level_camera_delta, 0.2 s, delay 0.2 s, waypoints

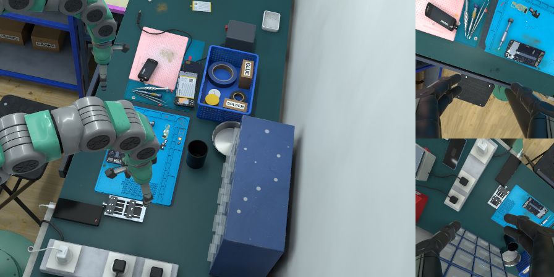R -29 1216 606, 0 100 0, -46 0 89, 74, tips 0 -51 146, 12 40 142, -12 40 142. L -174 1334 1068, -1 100 0, 12 0 -99, 86, tips 0 55 146, 12 -48 147, -12 -48 147. Camera 1531, 11 84 53, 99 -13 0

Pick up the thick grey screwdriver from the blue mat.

R500500500500500500471t500516487i500485488m500485488 L576545472500525499471t500487500i500518500m500518500
